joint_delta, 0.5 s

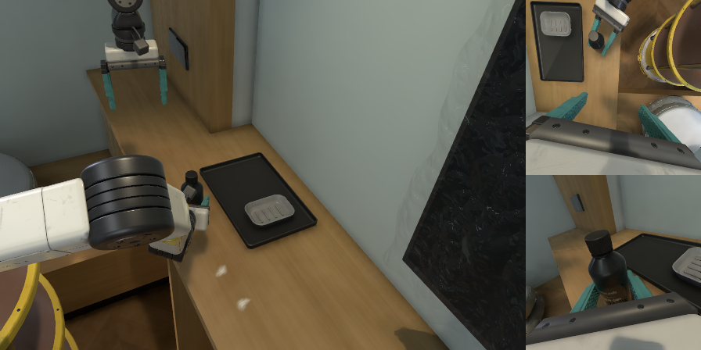R joints 19 66 25 110 -60 -34 -13, 658 87 52, 48 77 -43, 85 -53 0, 55. L joints 26 24 26 98 -22 61 -92, 584 242 279, 0 0 -100, -98 19 0, 110. Camera 379 -696 849, 40 65 -65, 88 -47 7

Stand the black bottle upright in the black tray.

R500500500500500499500490 L519491497504505501477500
